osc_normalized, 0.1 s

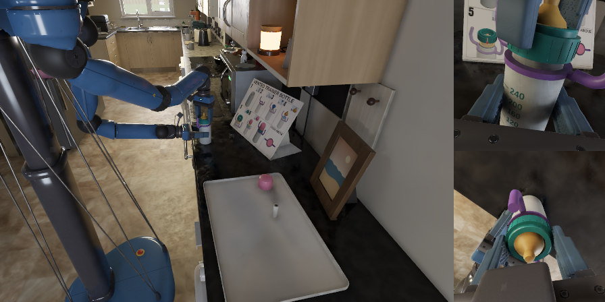R 531 208 138, 0 0 -100, 64 -77 0, 60. L 534 208 62, 99 -14 -10, -14 -99 0, 60. Base. Camera 232 -937 682, 29 80 -53, 94 -34 1

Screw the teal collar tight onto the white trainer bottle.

[0.000, 0.000, 0.000, 0.002, 0.000, -0.324, -0.10, 0.000, 0.000, 0.000, 0.000, 0.000, 0.000, -0.09, 0.000, 0.000, 0.000]
